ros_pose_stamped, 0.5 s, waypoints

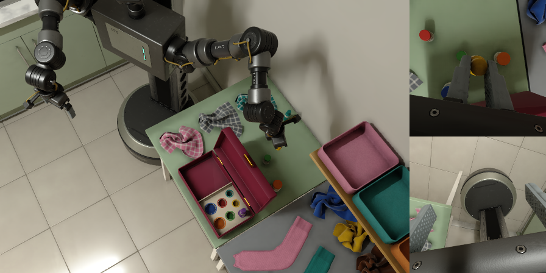R 540 -17 405, 0 0 -100, 0 -100 0, 110. L 171 757 306, -23 30 -93, 78 62 0, 18. Base. Camera 889 772 1753, -36 -18 -91, -51 86 3
right_pose: {position: {x: 0.5400, y: -0.0167, z: 0.4052}, orientation: {x: 1.000, y: 0.000, z: 0.000, w: 0.000}}
right_gripper: {position: 0.1100}
left_pose: {position: {x: 0.1711, y: 0.7569, z: 0.3056}, orientation: {x: -0.427, y: -0.883, z: -0.085, w: 0.174}}
left_gripper: {position: 0.0178}
base: {forward: 0.0000, left: 0.0000, turn_left: 0.000}

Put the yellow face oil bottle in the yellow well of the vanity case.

right_pose: {position: {x: 0.5400, y: -0.0167, z: 0.4051}, orientation: {x: 1.000, y: 0.000, z: 0.000, w: 0.000}}
left_pose: {position: {x: 0.2578, y: 0.7117, z: 0.3522}, orientation: {x: -0.427, y: -0.884, z: -0.083, w: 0.173}}
left_gripper: {position: 0.0000}
